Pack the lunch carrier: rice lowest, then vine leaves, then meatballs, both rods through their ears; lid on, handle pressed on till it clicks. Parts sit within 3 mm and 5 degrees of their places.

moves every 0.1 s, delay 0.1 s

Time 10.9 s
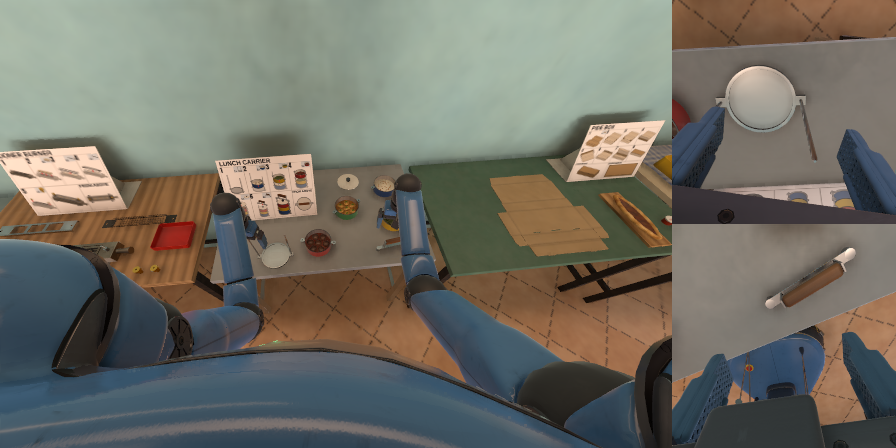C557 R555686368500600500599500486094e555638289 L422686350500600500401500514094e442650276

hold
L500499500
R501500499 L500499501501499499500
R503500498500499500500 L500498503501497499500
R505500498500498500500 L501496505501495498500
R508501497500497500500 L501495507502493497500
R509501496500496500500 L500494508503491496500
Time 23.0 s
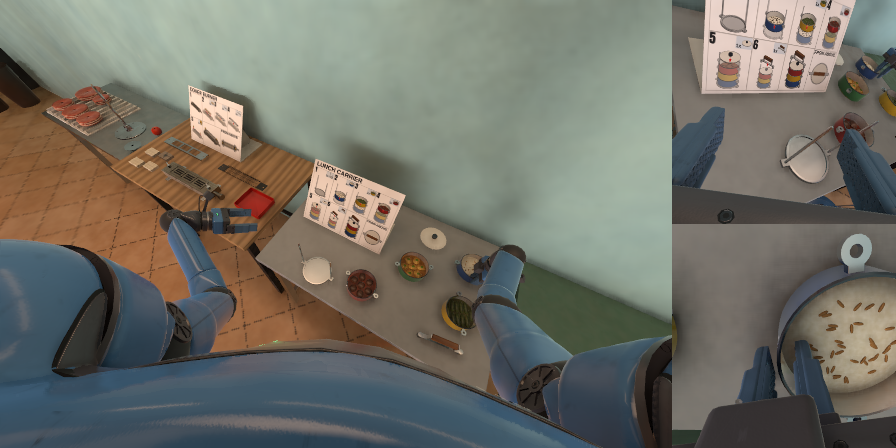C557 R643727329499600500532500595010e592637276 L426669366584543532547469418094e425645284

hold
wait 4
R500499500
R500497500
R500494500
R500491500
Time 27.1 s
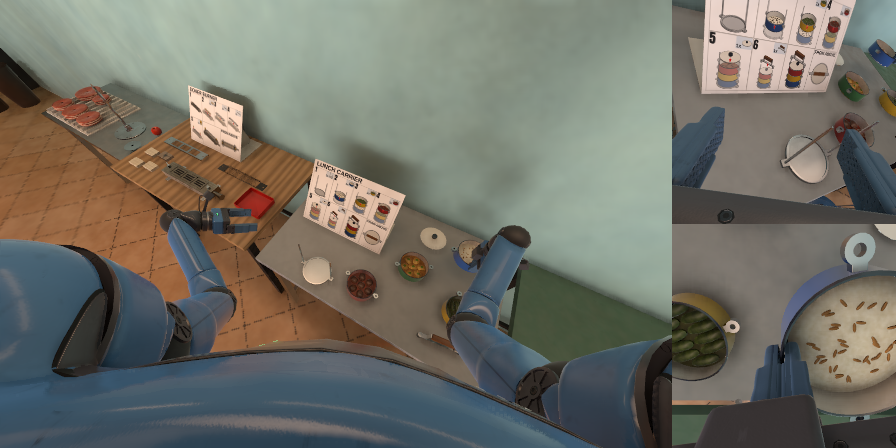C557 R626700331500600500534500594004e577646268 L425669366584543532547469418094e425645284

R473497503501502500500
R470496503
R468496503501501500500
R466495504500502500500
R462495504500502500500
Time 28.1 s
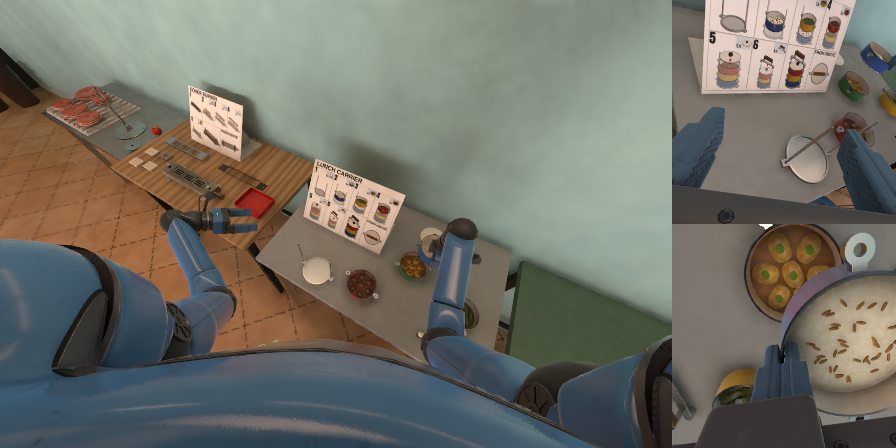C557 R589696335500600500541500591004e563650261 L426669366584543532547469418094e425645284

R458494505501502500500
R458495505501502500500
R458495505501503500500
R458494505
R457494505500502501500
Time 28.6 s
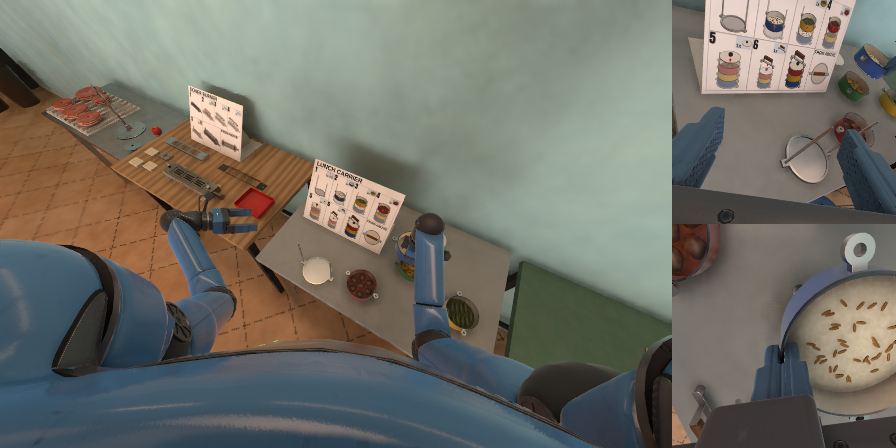C557 R565694338500600500545500589004e557651260 L426669366584543532547469418094e425645284

R457495505500502501500
R458494505501502500500
R458492504501502500500
R457491504501502500500
R457491504501502500500
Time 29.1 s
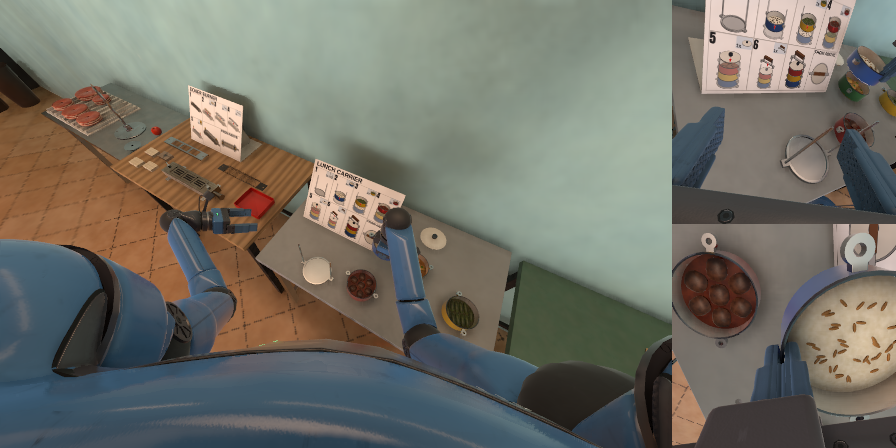C557 R539691341500600500549500587004e551650264 L426669366584543532547469418094e425645284

R459490504
R461489503500501501500
R464489503500502501500
R466490503
R469492503501501500500
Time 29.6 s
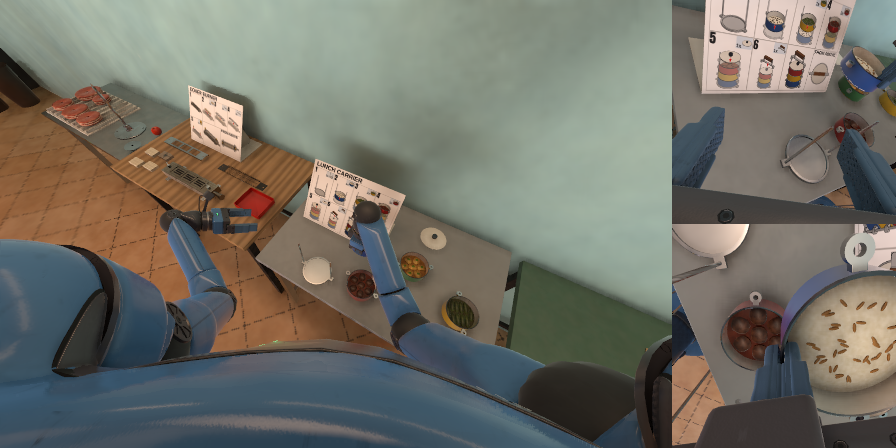C557 R518686343499600499551501586004e544647270 L426669366584543532547469418094e425645284

R471492503
R474492502501501500500
R477492502
R480494501
R481494501501501500500
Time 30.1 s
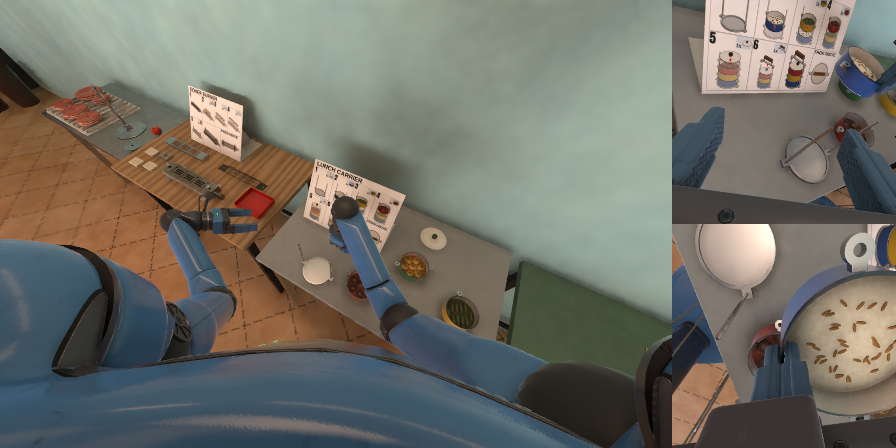C557 R505683344499600500552500585004e539645274 L426669366584543532547469418094e425645284

R484495501
R487495501
R490496501
R492497501
R494497500
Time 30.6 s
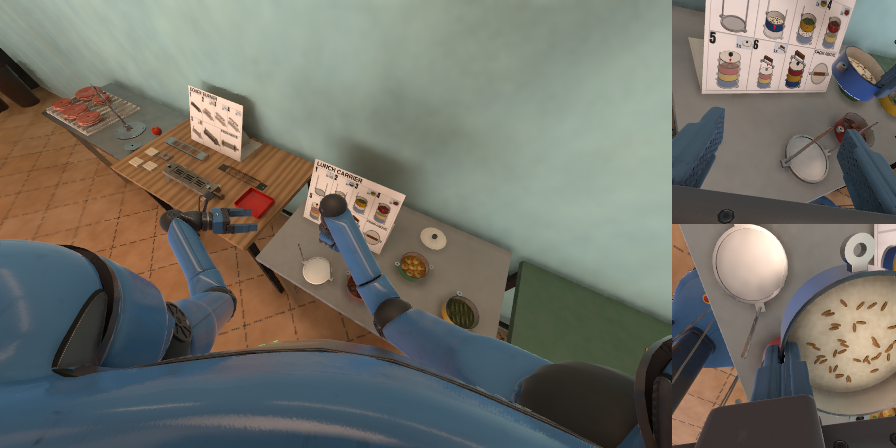C557 R497681345499600500553500585004e535643276 L426669366584543532547469418094e425645284

R497498500500501499500
R499498500
hold
hold
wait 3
R500499499
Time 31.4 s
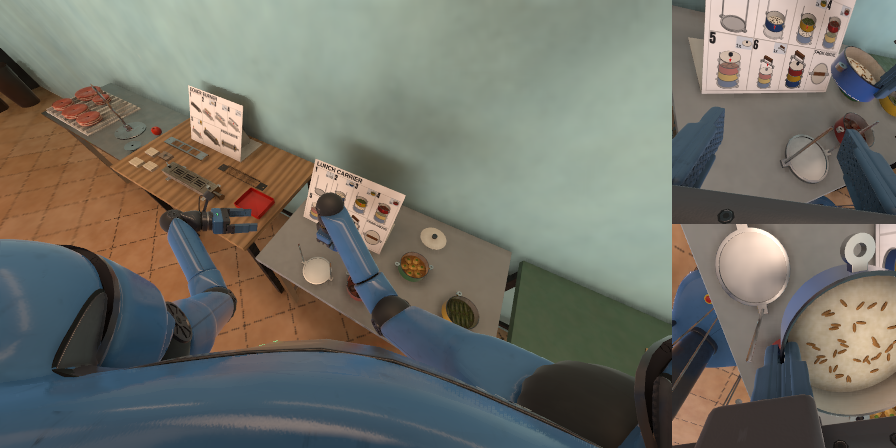C557 R496681345500600500554500584004e534642277 L426669366584543532547469418094e425645284

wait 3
R500498499
R498498499
R496499498
R495499497
R493499496
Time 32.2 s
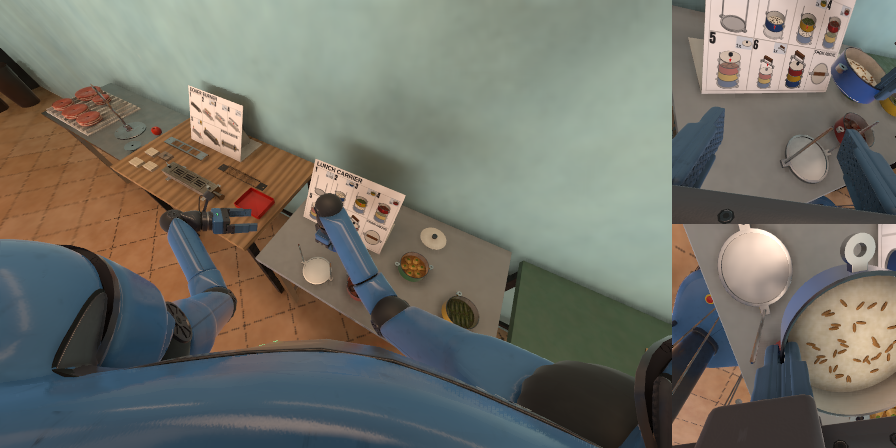C557 R495681344500600500554500584004e533642277 L426669366584543532547469418094e425645284

R491498496501500500500
R489498495
R487499494
R485500493
R483499492501499500500
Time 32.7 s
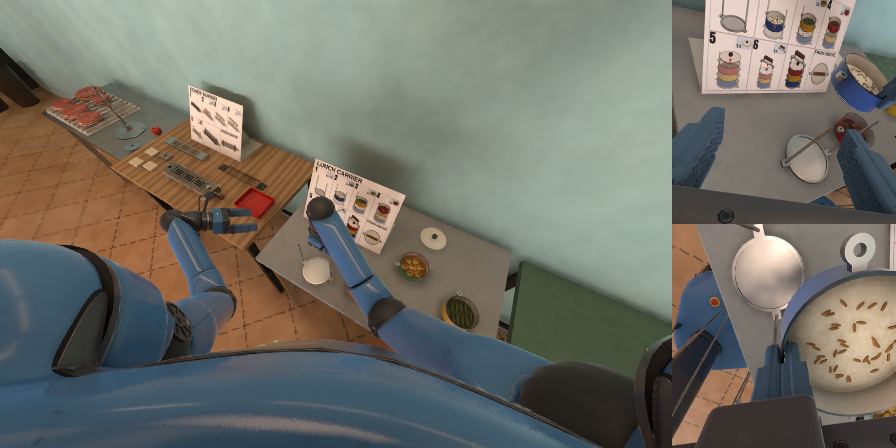C557 R488681341500600500554500584004e530642276 L426669366584543532547469418094e425645284

R482499492
R482499493
R482499492
R482499491
R484501490
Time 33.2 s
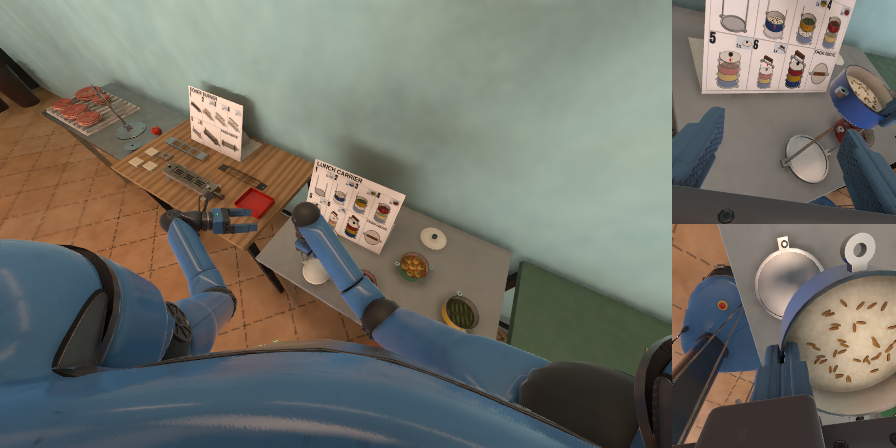C557 R479681337500600500553500585004e527641275 L426669366584543532547469418094e425645284

R487503488
R490505487501500499500
R493505488
R495506491501500500500
R497506494
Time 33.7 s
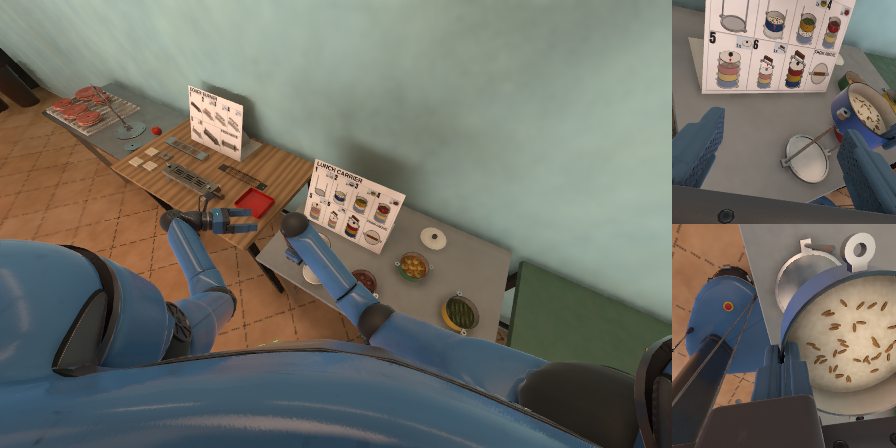C557 R473684331500600501553499585004e525641273 L426669366584543532547469418094e425645284

R498506496
R499505498
R500503499
R501501500
R501500500
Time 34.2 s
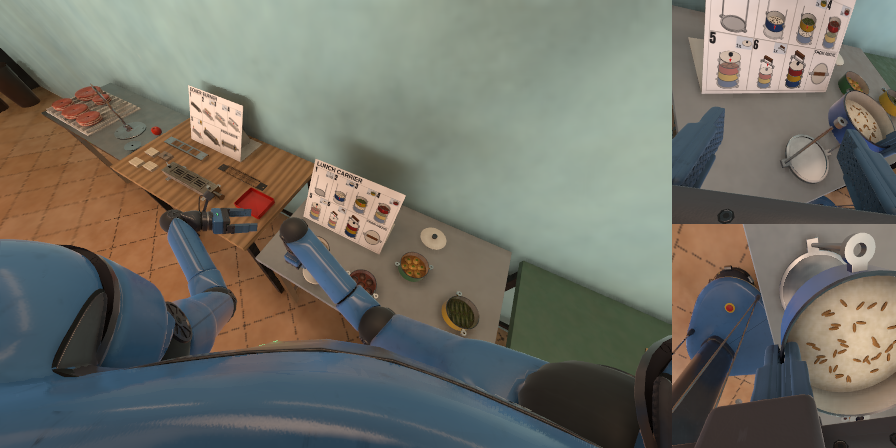C557 R472688330500600501553499585004e525642271 L426669366584543532547469418094e425645284

hold
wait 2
R500499500
R500501500
R500502500
R500503500
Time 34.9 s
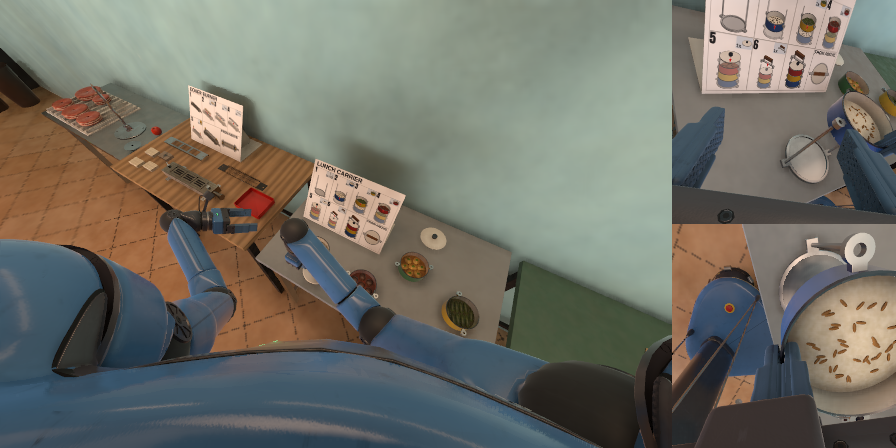C557 R472688330500600501553499585004e525642271 L426669366584543532547469418094e425645284

R500503500
R500503500
R500503500
R500503500
R500502500
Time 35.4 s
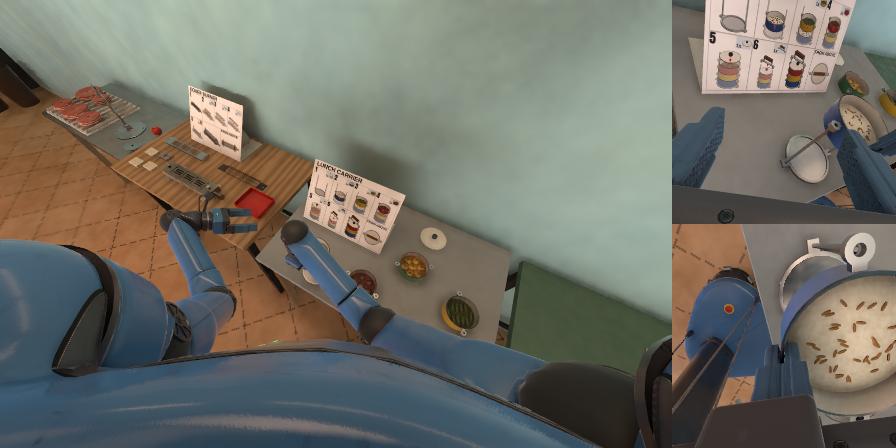C557 R472691330500600501553499585004e525642271 L426669366584543532547469418094e425645284

R500501500
hold
hold
hold
R500500499
hold
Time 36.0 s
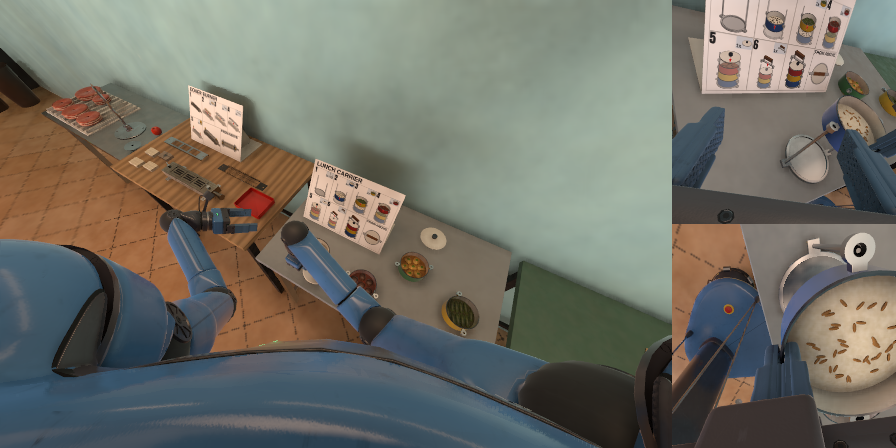C557 R472692330500600501553499585004e526642271 L426669366584543532547469418094e425645284

R501501500
R501502500
R500504500
R500505500
R500505500
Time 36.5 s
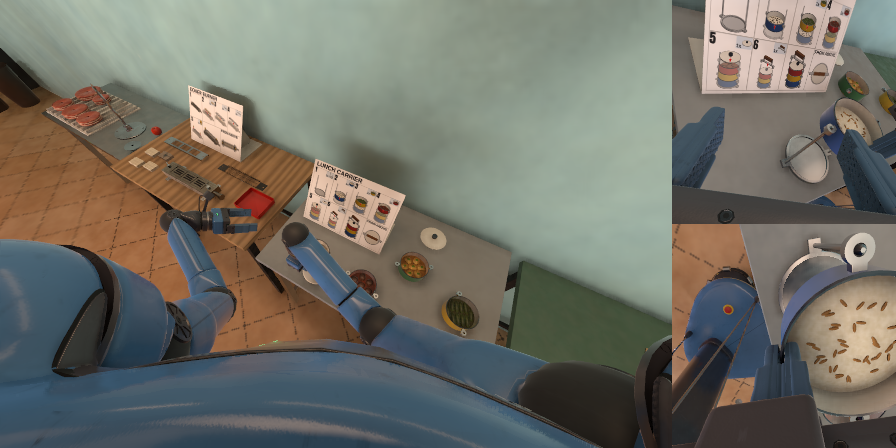C557 R472694330500600501553499585004e526642271 L426669366584543532547469418094e425645284

R501507499
R501508499
R500509500
R500510500
R500511499
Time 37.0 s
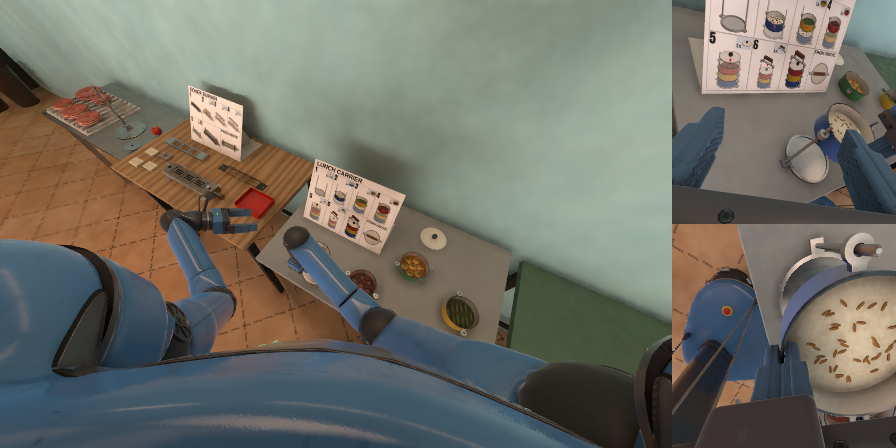C557 R472700330500600501553499585004e526643270 L426669366584543532547469418094e425645284

R500512500
R500512500
R500511500
R500510500
R501511500
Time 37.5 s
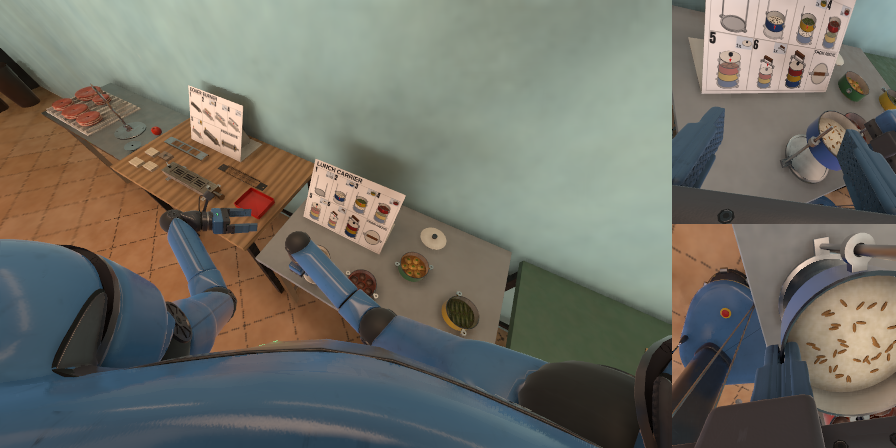C557 R472707330500600501553499585004e526642271 L426669366584543532547469418094e425645284

R500511500
R500511499
R500510499
R501511500
R501511500
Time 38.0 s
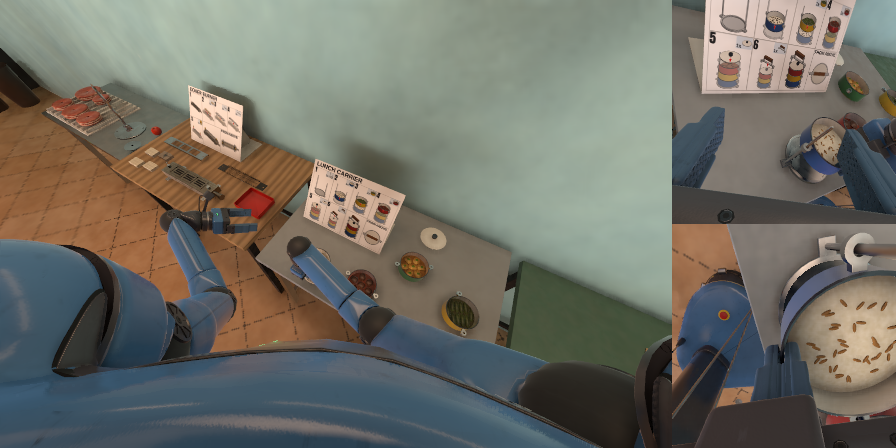C557 R472713330500600501553499585004e525642271 L426669366584543532547469418094e425645284

R500511499
R500511499
R500511500
R500510500
R500508500
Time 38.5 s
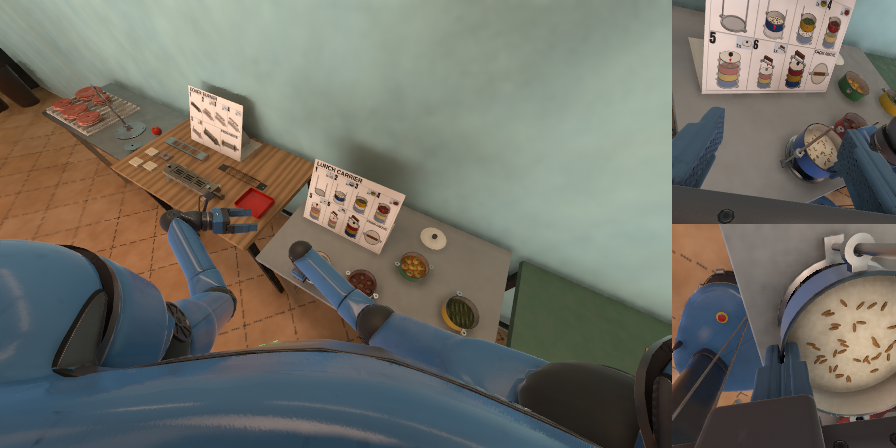C557 R472721330500600501553499585004e524641272 L426669366584543532547469418094e425645284

R500507500
R500506500
R500505500
R500504500
R500503500
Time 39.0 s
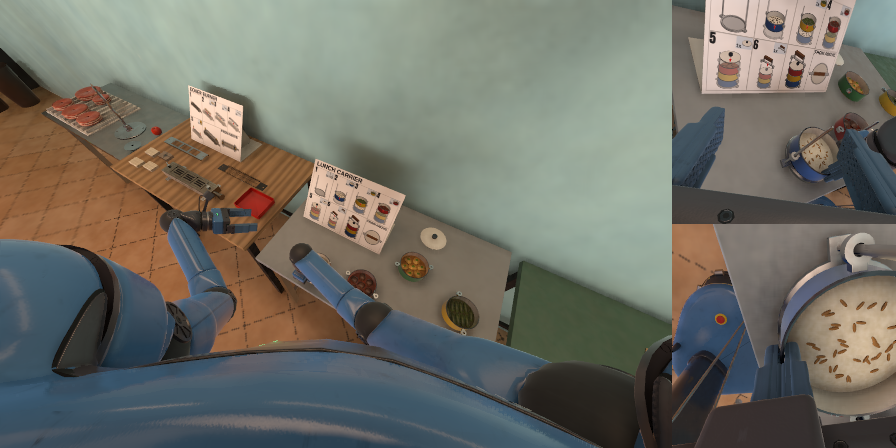C557 R472725330500600501553499585004e523640273 L426669366584543532547469418094e425645284

hold
hold
R500499500
hold
hold
hold
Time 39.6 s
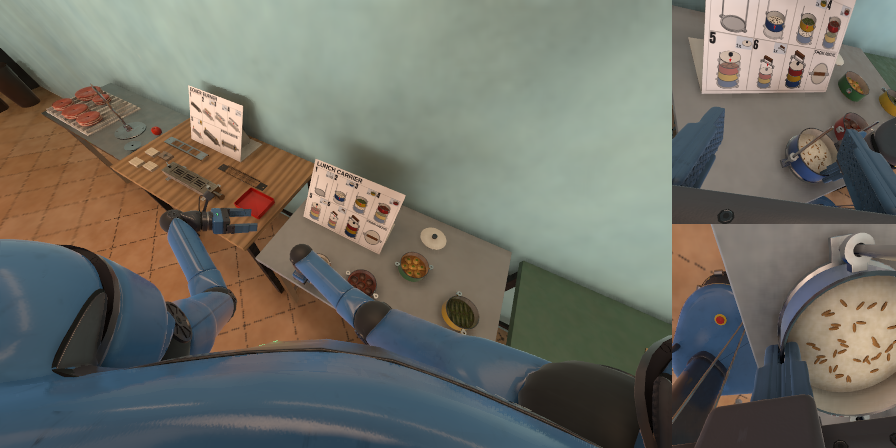C557 R472726330500600501553499585004e523640274 L426669366584543532547469418094e425645284

hold
R500499500
R500500500
hold
hold
R500500500500500500526
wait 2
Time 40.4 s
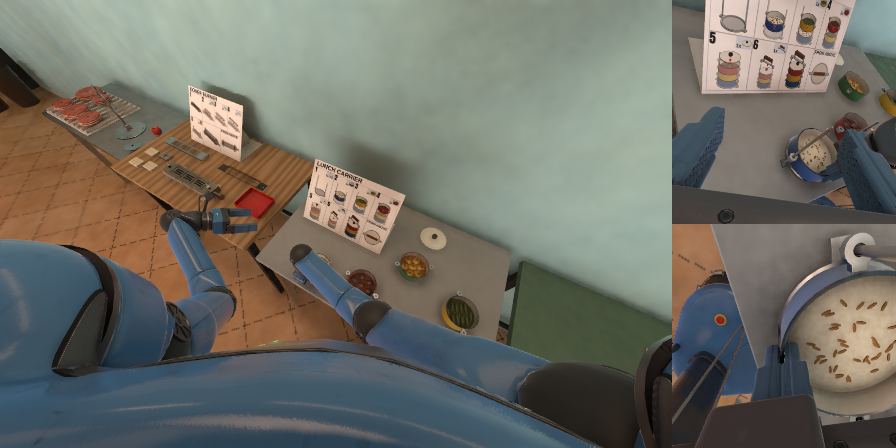C557 R472726330500600501553500585004e522640274 L426669366584543532547469418094e425645284

hold
hold
hold
hold
hold
R501497499
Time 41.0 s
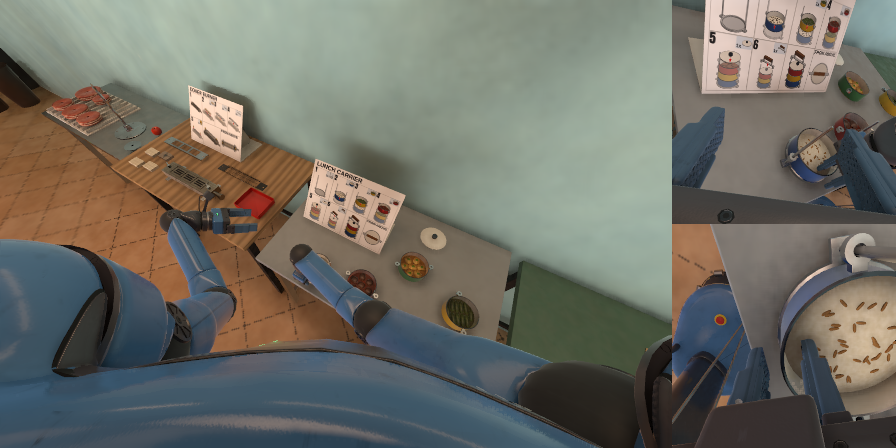C557 R472726330500600501553499585030e522640274 L426669366584543532547469418094e425645284

R501493499
R500487500
R500482500
R501476499
R501471499499500500500
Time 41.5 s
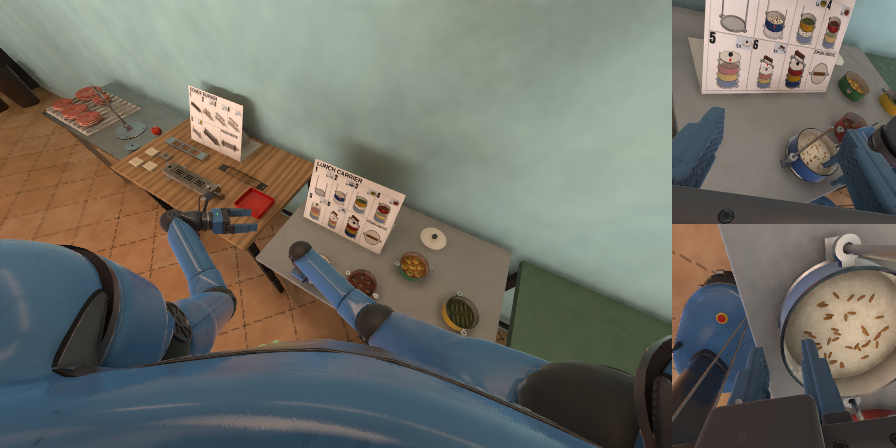C557 R472718330500600501553499585030e525642272 L426669366585543532547469418094e425645284

R501469500
R501469499
R503469498
R506471496
R508476495
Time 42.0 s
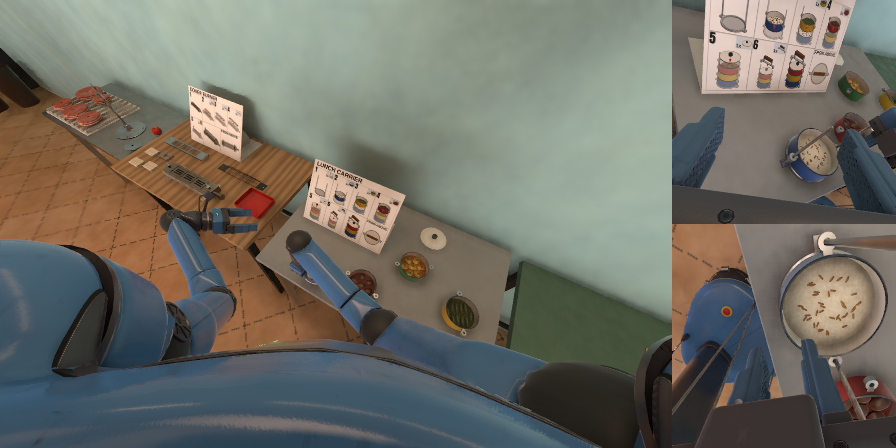C557 R474701329499600501553500585030e527644269 L426669366585543532547469418094e425645284

R508482495
R506488496
R504493497
hold
R501499500
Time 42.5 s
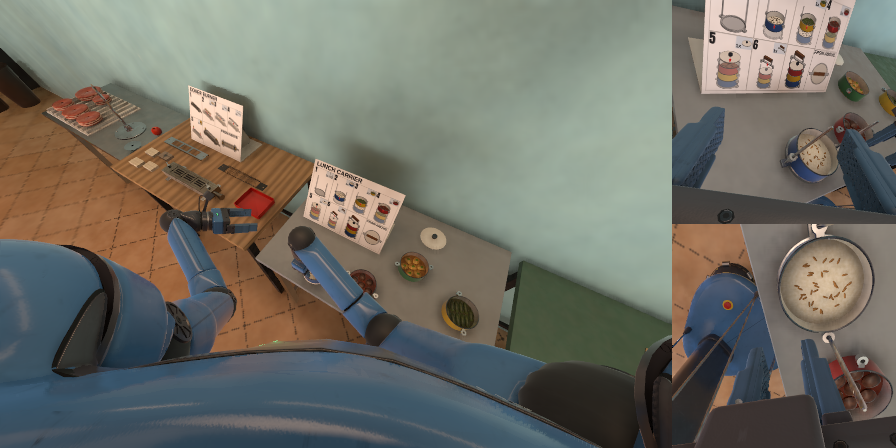C557 R476695327500600500553500585030e529645268 L426669366584543532547469418094e425645284

hold
R500500500500501500500
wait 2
R501499499
R503499498
R507500496500501500500
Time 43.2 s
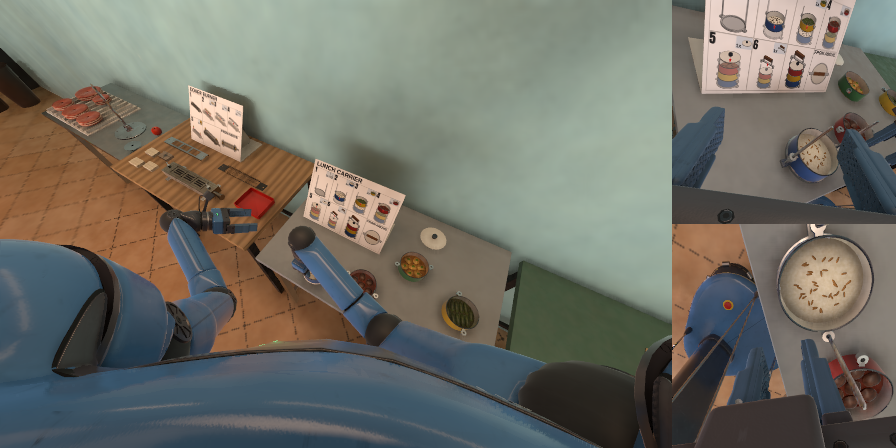C557 R477695327500600500554500584030e530645267 L426669366584543532547469418094e425645284

R510500494500502500500
R513499491500503500500
R516500489500504500500
R520500487500505500500
R523500485500505500500
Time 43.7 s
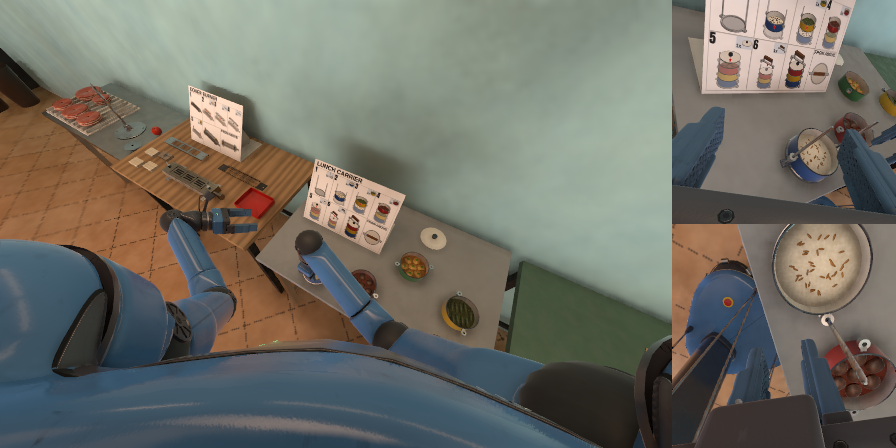C557 R483695323500600500557500582030e534648263 L426669366585543532547469418094e425645284

R528500483499506500500
R532501482499507500500
R536502483500509500500
R541503485500510499500
R543504489500512499500
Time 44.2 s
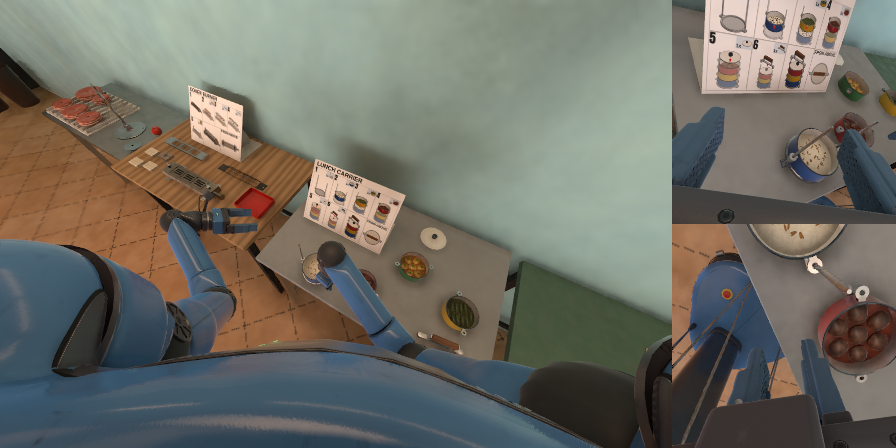C557 R499695314499600500568501574030e546652251 L426669366585543532547469418094e425645284

R544505492500513500500
R545505493500513500500
R546505494500513499500
R546505495500513499500
R546506494500513499500
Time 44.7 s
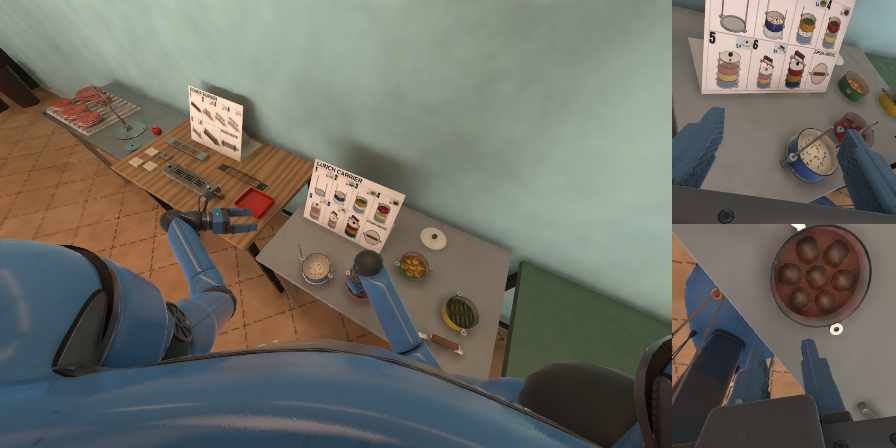C557 R526698309499600500585501553030e556653235 L426669366585543532547469418094e425645284

R546506494500513499500
R546506494500513499500
R547506494500513499500
R547506495500513499500
R546505495500513499500
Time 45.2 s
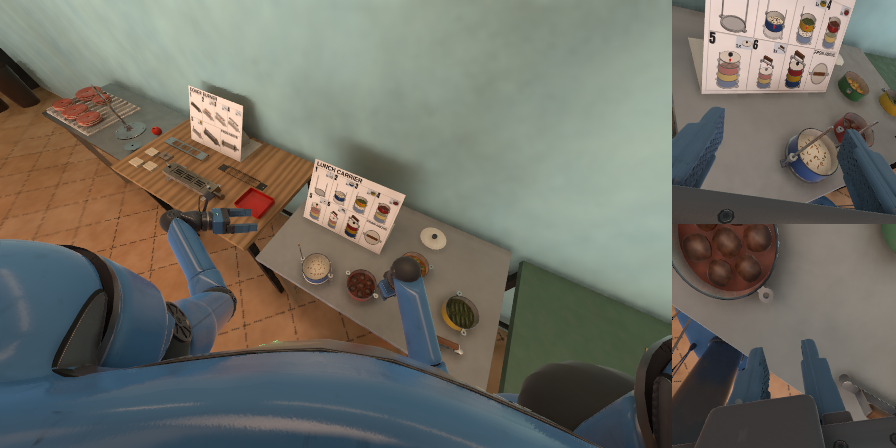C557 R549701306499600500594501533030e556653227 L426669366584543532547469418094e425645284

R546505495500513499500
R546505495500514499500
R546505495500514499500
R546505495500513499500
R545505495500512499500
